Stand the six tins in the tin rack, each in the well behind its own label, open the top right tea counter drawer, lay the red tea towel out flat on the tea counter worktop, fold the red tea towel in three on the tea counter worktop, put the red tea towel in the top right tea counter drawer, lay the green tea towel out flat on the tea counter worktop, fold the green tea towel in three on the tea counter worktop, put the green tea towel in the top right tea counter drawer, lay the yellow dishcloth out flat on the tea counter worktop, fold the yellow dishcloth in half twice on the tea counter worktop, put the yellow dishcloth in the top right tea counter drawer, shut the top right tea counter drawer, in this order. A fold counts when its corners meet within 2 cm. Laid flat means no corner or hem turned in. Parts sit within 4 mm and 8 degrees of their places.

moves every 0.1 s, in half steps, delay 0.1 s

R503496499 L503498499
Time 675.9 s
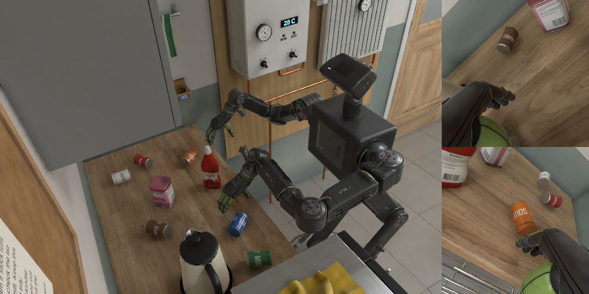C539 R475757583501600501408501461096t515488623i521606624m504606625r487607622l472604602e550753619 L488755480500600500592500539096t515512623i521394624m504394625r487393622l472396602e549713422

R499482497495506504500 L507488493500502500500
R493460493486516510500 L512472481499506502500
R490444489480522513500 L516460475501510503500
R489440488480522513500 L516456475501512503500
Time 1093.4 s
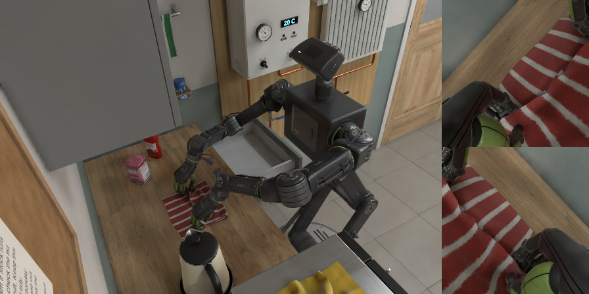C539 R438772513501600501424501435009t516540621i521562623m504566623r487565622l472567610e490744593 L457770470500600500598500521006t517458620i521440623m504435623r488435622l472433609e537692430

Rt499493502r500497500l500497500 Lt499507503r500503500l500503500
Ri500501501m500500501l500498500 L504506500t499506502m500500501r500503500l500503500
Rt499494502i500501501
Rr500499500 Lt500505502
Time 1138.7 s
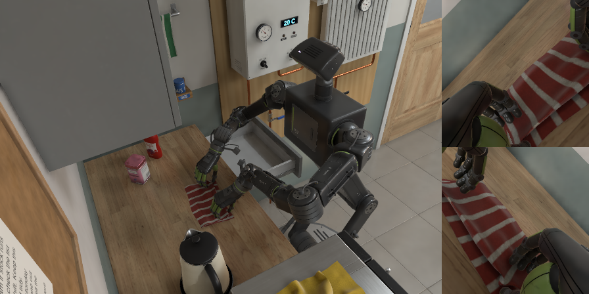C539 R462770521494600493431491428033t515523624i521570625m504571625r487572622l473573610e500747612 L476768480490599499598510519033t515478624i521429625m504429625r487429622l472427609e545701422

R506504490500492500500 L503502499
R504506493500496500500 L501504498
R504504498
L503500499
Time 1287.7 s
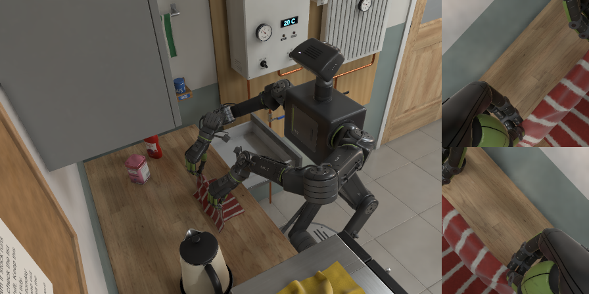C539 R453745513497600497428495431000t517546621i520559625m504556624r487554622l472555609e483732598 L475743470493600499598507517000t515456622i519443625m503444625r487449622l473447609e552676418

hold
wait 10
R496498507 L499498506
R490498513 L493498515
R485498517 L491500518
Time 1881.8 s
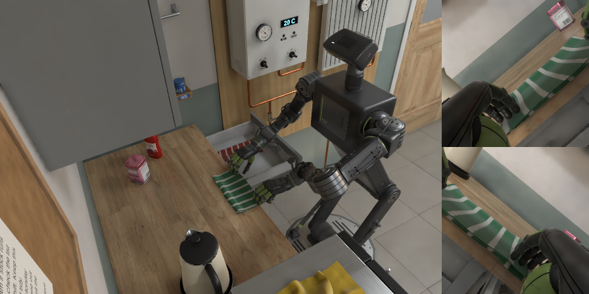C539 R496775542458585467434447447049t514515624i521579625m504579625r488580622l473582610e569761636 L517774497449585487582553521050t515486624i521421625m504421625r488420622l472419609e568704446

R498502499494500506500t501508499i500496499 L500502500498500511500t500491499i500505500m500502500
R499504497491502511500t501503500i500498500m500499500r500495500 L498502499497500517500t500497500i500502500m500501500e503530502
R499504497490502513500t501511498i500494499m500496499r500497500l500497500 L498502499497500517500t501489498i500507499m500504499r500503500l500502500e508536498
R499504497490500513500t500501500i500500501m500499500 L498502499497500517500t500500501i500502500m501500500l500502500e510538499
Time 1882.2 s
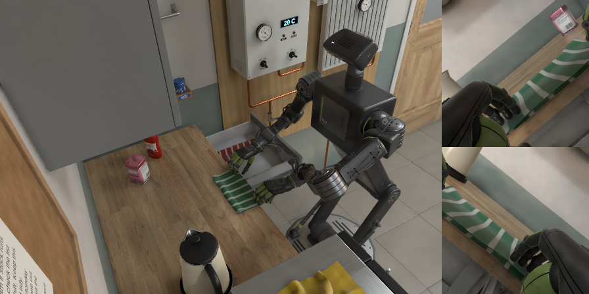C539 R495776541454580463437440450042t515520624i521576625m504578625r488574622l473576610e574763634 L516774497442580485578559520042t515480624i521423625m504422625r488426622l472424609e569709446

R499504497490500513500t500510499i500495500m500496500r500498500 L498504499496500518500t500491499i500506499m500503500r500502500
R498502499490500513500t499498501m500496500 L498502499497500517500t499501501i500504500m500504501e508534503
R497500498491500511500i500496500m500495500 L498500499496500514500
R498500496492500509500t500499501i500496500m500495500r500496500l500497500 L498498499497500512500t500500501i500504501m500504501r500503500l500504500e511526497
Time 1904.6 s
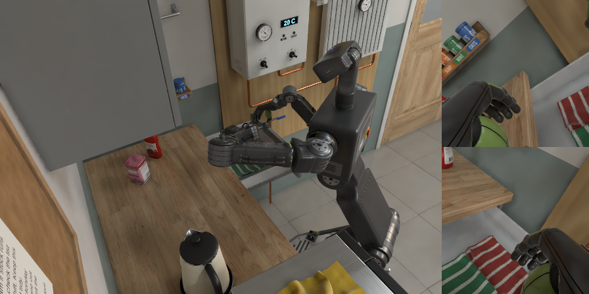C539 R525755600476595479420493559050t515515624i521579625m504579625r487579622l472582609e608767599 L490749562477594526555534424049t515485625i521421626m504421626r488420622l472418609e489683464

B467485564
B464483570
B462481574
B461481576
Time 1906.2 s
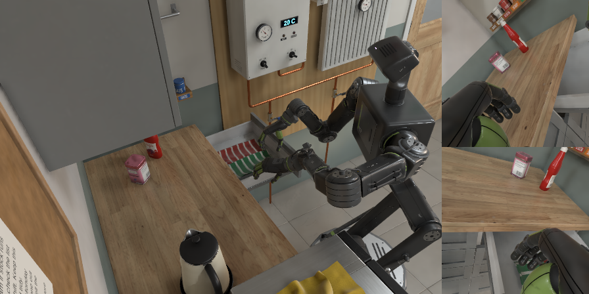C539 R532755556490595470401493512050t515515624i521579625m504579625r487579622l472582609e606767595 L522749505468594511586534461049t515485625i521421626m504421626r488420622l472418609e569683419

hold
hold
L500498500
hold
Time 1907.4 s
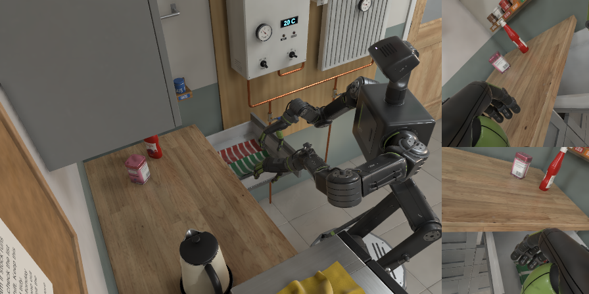C539 R533755556490595470401493512050t515515624i521579625m504579625r487579622l472582609e602754617 L522749505467594511586534461049t515485625i521421626m504421626r488420622l472418609e569683419

Re486438560
R501498498e485436554
Re485434547
R503498499e486440538
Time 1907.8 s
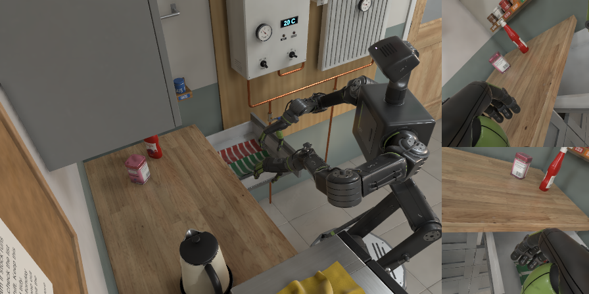C539 R533755556490595470401493512050t515515624i521579625m504579625r487579622l472582609e599740628 L522748505467594511586534461049t515485625i521421626m504421626r488420622l472418609e569683419

Re492462524
hold
hold
hold
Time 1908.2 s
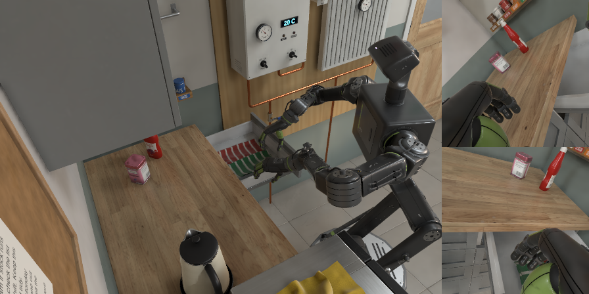C539 R533755556490595470401493512050t515515624i521579625m504579625r487579622l472582609e598735631 L522748505467594511586534461049t515485625i521421626m504421626r488420622l472418609e569683419

R492468495504496505500 L496472491502498501500
R481438493506492509500 L489444484502496501500
R479426492508492510500 L486432482502496501500
R479428492508492510500 L487434483502496501500e522456488
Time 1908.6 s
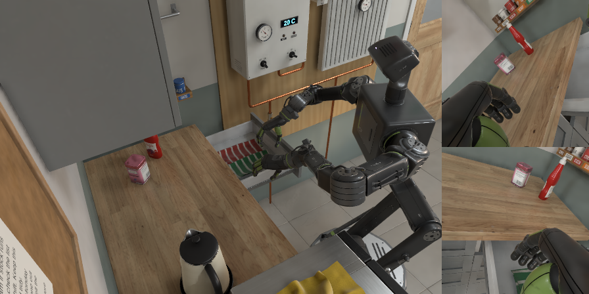C539 R529745555487595473401488508050t515515624i521579625m504579625r487579622l472582609e592732629 L520739503467594511586535463049t515485625i521421626m504421626r488420622l472418609e572678417

R479428492507492511500 L488434481501496503500e524456489
R478428493507492511500 L487434483501496503500e524462489
R479428492508492510500 L487434483502496501500e525468487
R479428492508492510500 L486434482502496501500e525466490
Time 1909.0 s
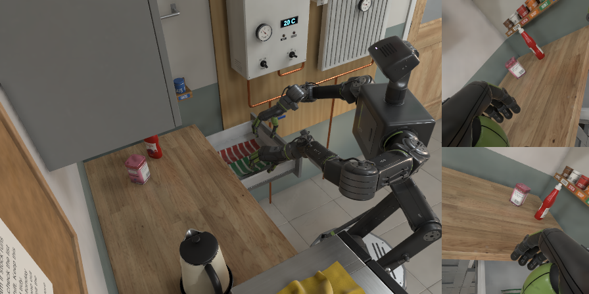C539 R524730554481595477402481501050t515515624i521579625m504579625r487579622l472582609e584726626 L517726499465593511587537466049t515485625i521421626m504421626r488420622l472418609e578669414

R479428492508492510500 L486434482502496501500
R479428492508492510500 L487434483501496503500
R479428492507492511500 L487434483501496503500
R478428493507494511500 L488434481502496501500
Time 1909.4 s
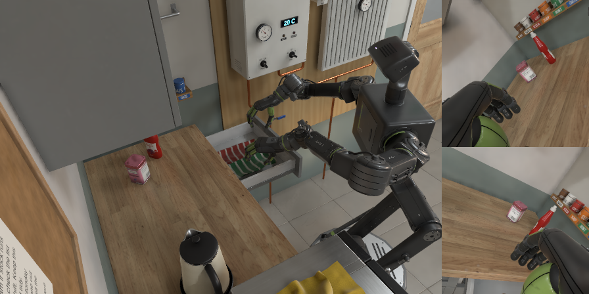C539 R519715552475595482404473493050t515515624i521579625m504579625r487579622l472582609e576718622 L514712495464592511587538469049t515485625i521421626m504421626r488420622l472418609e583663412

R478428493507494511500 L487434483502496501500e521472497
R479430492508492510500 L487434483502496501500e519472500
R481430493508492510500 L487434483501496503500e518476502
R480430494507492511500 L487434483501496503500
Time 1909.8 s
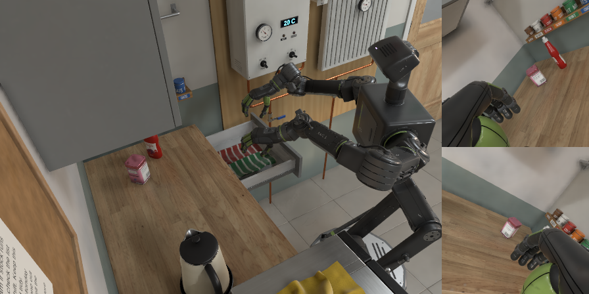C539 R513700551469594486406467487050t515515624i521579625m504579625r487579622l472582609e571710618 L510698491463592511588539472049t515485625i521421626m504421626r488420622l472418609e587658412

R481428493507492511500 L487434483502496501500
R479428492507492511500 L487434483502496501500
R479430492508492510500 L487434483501496503500
R480434494506492509500 L489438484501496503500e507482507
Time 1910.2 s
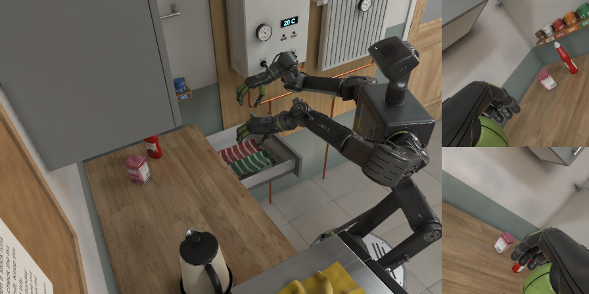C539 R508685549463592489410461479050t515515624i521579625m504579625r487579622l472582609e566701613 L507684488461592511588540475049t515485625i521421626m504421626r488420622l472418609e590655412

R489458498503496507500 L495462490e506486506
L499486497
hold
R503498499
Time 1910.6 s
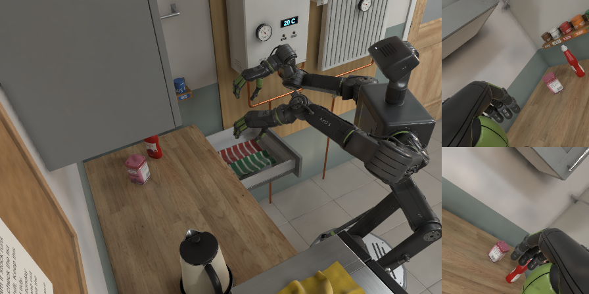C539 R506680549461591490412459476050t515515624i521579625m504579625r487579622l472582609e565698612 L506680486461591511588541476049t515485625i521421626m504421626r488420622l472418609e591653412

hold
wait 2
R503496499 L504500500
hold
hold
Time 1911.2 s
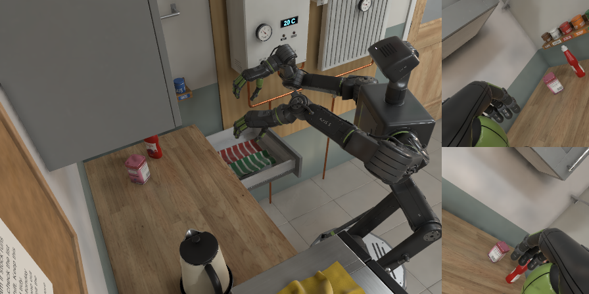C539 R506680549461591489412459477050t515515624i521579625m504579625r487579622l472582609e565698612 L506680486461591511588541476049t515485625i521421626m504421626r488420622l472418609e591653412

L502498501
hold
B500502501
B498507504
B495514509
R506496494502500501500 B493522513
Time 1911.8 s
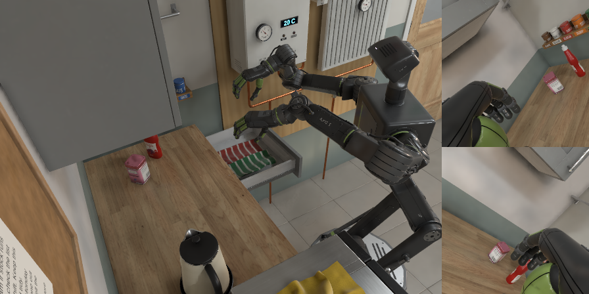C539 R506680547461591489412459476050t515515624i521579625m504579625r487579622l472582609e565698608 L506680485461591510588540477049t515485625i521421626m504421626r488420622l472418609e593653409

L507496488 B491530518
R505496489 B488537522
B486543525
B484549528
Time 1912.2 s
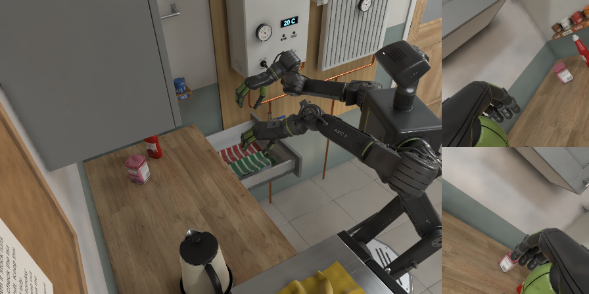C539 R509680524461591487414459471050t515515624i521579625m504579625r487579622l472582609e564697587 L513680462460591508590541482049t515485625i521421626m504421626r488420622l472418609e605653390

B482553532
B481557534
B480560536
B479562537
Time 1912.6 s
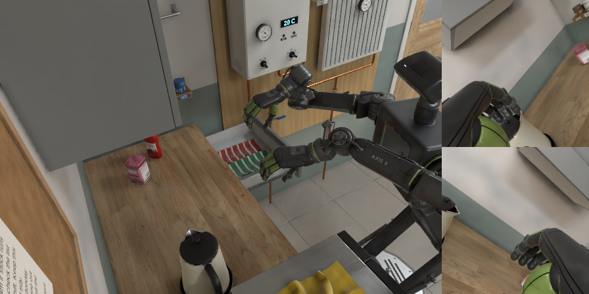C539 R517680488463591483417459463050t515515624i521579625m504579625r487579622l472582609e566697555 L527680427459591504591541490049t515485625i521421626m504421626r488420622l472418609e626653363

B478563538
B479563537
B479562537
B480560536
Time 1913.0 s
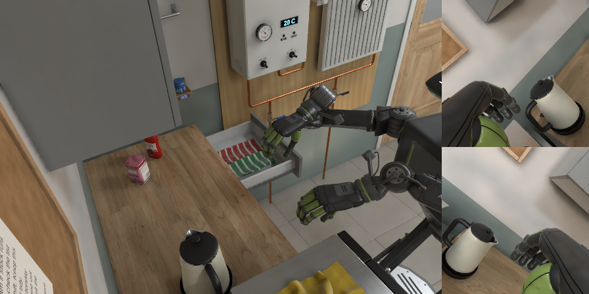C539 R531679446465591480422459453050t515515624i521579625m504579625r487579622l472582609e573697519 L548680386459591500591541501049t515485625i521421626m504421626r488420622l472418609e654653335

B481557535
B482553532
B483549529
B486544526
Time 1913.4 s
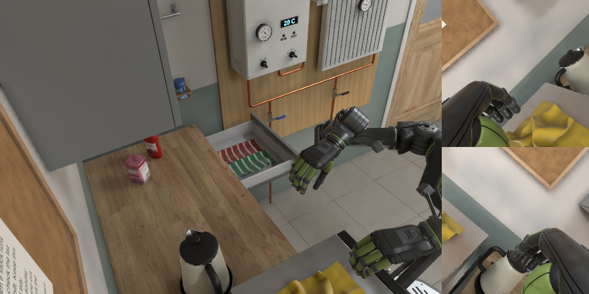C539 R548680411467591476427459446050t515515624i521579625m504579625r487579622l472582609e581698489 L571680353459591496591541510049t515485625i521421626m504421626r488420622l472418609e680653314

B488538523
B490531519
B492524514
B495517510
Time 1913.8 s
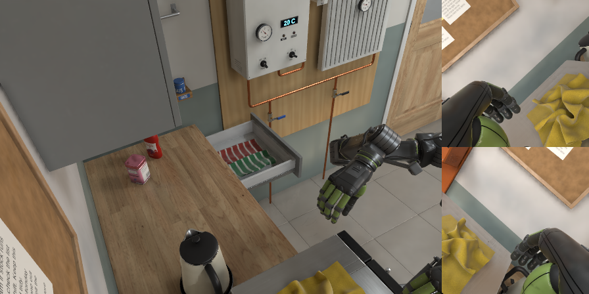C539 R560679390468591474430459441050t515515624i521579625m504579625r487579622l472582609e587698471 L587680333460591493590541516049t515485625i521421626m504421626r488420622l472418609e696653303

B497509505
hold
hold
hold
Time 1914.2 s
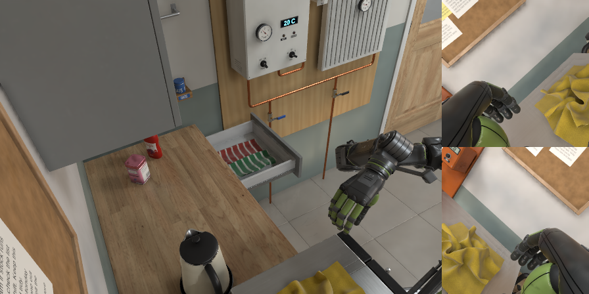C539 R563680386469591474431459440050t515515624i521579625m504579625r487579622l472582609e589698469 L590680330460591492590541517049t515485625i521421626m504421626r488420622l472418609e698653301

hold
hold
hold
hold
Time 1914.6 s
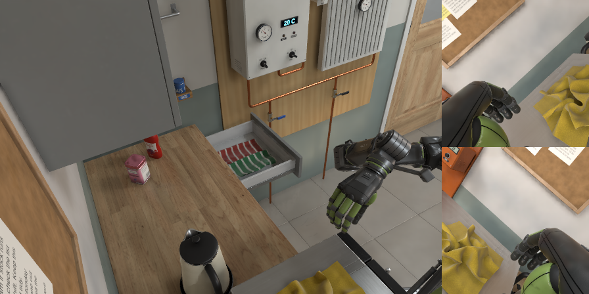C539 R563680386469591473431459440050t515515624i521579625m504579625r487579622l472582609e589698468 L590680330460591492590541517049t515485625i521421626m504421626r488420622l472418609e699653301

hold
hold
R500510500501498498500 L499510509501496498500
R499524497502496497500 L496522514502492497500
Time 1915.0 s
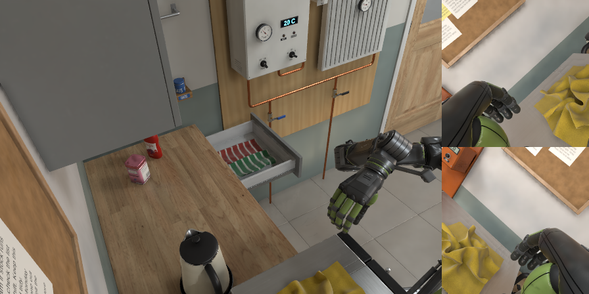C539 R563680386469591473431459440050t515515624i521579625m504579625r487579622l472582609e589698468 L590680330460591492590541517049t515485625i521421626m504421626r488420622l472418609e698653301

R499530497502494497500 L495528516500492496500
R499530497504494498500 L495528516499492497500
R499528497504494498500 L495528516500492496500
R500530496502494497500 L495528516500492496500
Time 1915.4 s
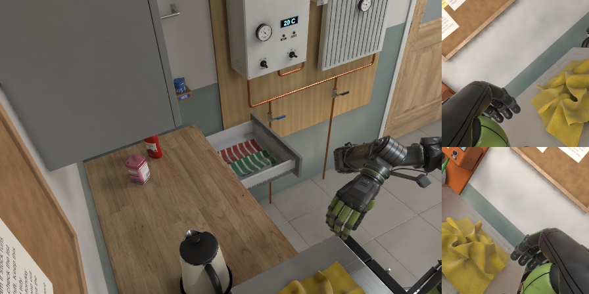C539 R562686385472593475433462436050t515515624i521579625m504579625r487579622l472582609e589702469 L589687333463593491589538523049t515485625i521421626m504421626r488420622l472418609e694652303

R499528497502496497500 L496526514502492497500
R498528496502496497500 L495528516502492497500
R498528496502494497500 L494528513500490496500e473494516
R499530497504494498500 L494528513500490496500e473494516
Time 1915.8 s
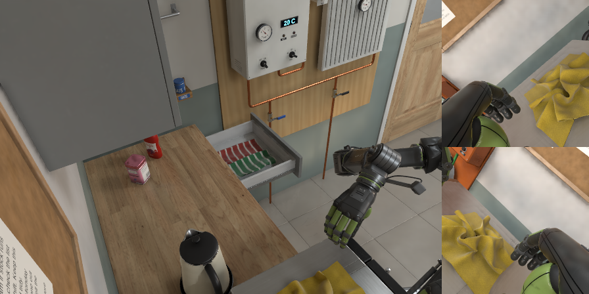C539 R562693384476594475434465433050t515515624i521579625m504579625r487579622l472582609e589706470 L587693336467594490589535529049t515485625i521421626m504421626r488420622l472418609e688652305

R499528497504494498500 L495526516502492497500e474498515
R499528497501494498500 L496528514500492496500
R499530497502496497500 L495526511500492496500
R499528497502496497500 L494526513501492498500
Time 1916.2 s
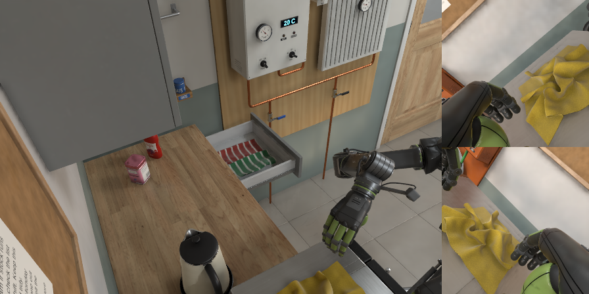C539 R561700383479595476437468430050t515515624i521579625m504579625r487579622l472582609e590709471 L586700338471595488588531535049t515485625i521421626m504421626r488420622l472418609e683651308

R499528497504494498500 L494528513501494498500
R499528497 L493528512501496498500
R502528497501496498500 L492528509501494498500
R502530497501496498500 L494528510502494497500
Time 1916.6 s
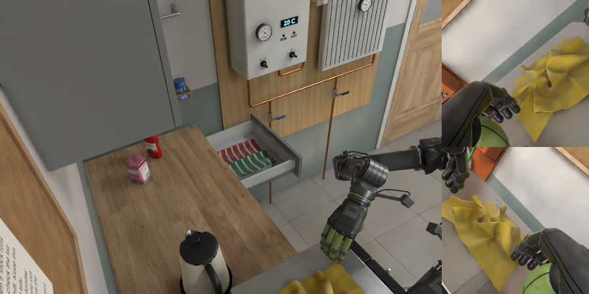C539 R560707382481596477438471427050t515515624i521579625m504579625r487579622l472582609e591713472 L584706341473595488587530540049t515485625i521421626m504421626r488420622l472418609e678653310

R499528497503496499500 L493528512502494497500
R499526497503496499500 L492526509e474504515
R500516500 L497516505500498500500t501501500e484502511
R500512500501498498500
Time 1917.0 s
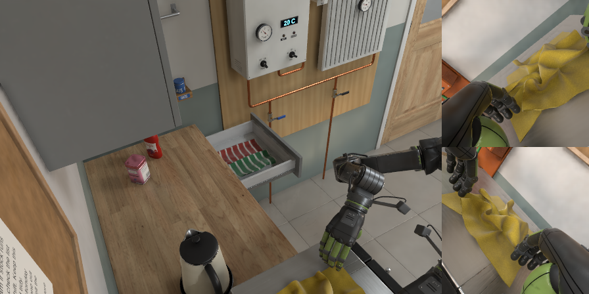C539 R560712382482596478441472425048t514516624i521579625m504579625r487579622l472582609e591715473 L582710343475596488586528543048t512484624i521421626m504421626r488420622l472418609e674653312

Lt504503501
Rt501496501 Lt504505501
Rt501496501 L497514498499498497500t505505501
R496506495505500496500t501496501 L495510497501498494500t506505501
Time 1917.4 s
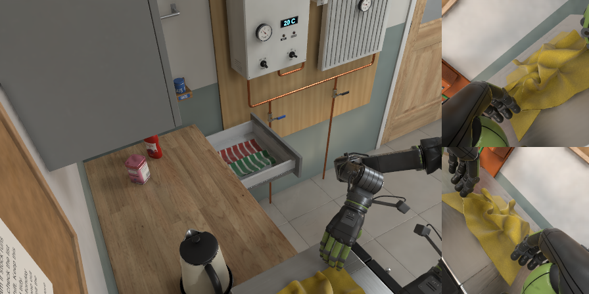C539 R560712382483596478441473424048t515517624i521579625m504579625r487579622l472582609e591715473 L582710343475596488586527543047t512483624i521421626m504421626r488420622l472418609e674653313

R495504492510500492500 L493506496505498489500
R495502492513500491500t501496500 L495506497506500487500t506505501
R499502494514500490500 L497504498507500485500t506504500
R502502497513502491500 L500504500507500485500t505502500
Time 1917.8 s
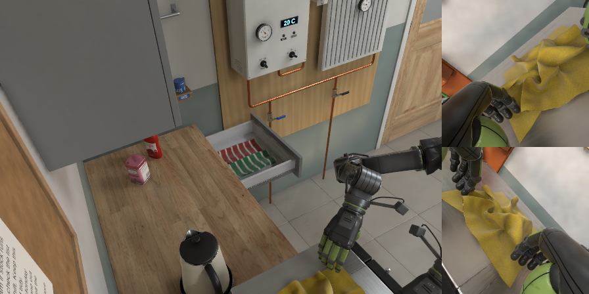C539 R559712381489598486440482422052t516513625i521579625m504579625r487579622l472582609e590711468 L581711342484598491588518545051t515487625i521421626m504421626r488420622l472418609e672654313

R503498499513500491500r500499500l500499500 L500502500506500487500t501500500r500501500l500501500
R503498499513500491500t500506500i500497500m500498500 L501500498507500488500t498494500i500503500m500502500
R501498498513500491500t500513499i500494500m500497500 L501498498508500486500t498488499i500506499m500503499
R500498496513500491500t500520497i500490499m500495499 L501498498507500485500t499483498i499509499m500505499
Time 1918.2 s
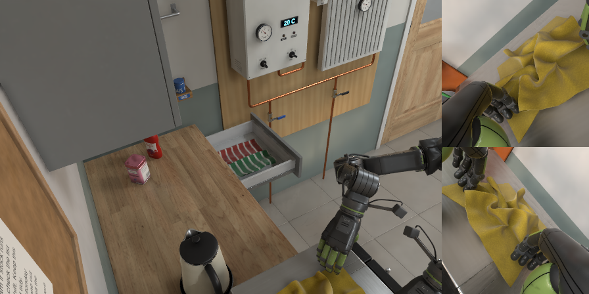C539 R559713381496600495438494422047t516516624i521577625m504578625r487579622l472581609e589707463 L581712342495600497589506546047t516484625i521423626m504422626r488421622l472419609e670656314

R500500496513500491500t499498500i500502500m500501500l500499500 L501500498507500485500t499502500i500498500m500499500
R501502498514500490500m500502500 L500502500507500488500e485506509
R503502499511500490500 L500502500507500488500
R503500499506500494500 Lt500504500
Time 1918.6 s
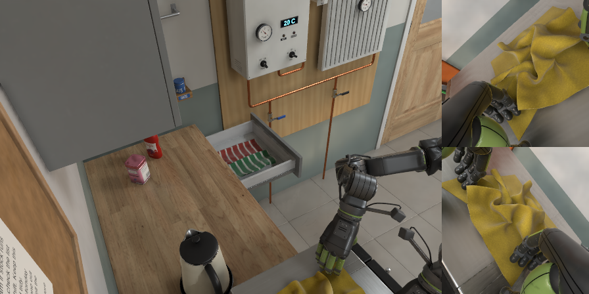C539 R559713380504600505438506421044t515519624i521577625m504577625r487579622l473580609e589704458 L580712342505600502589494546043t515482624i521424625m504423625r488421622l472419609e668657315

L502504501502500497500
Rm500500501 Li500498500
hold
hold
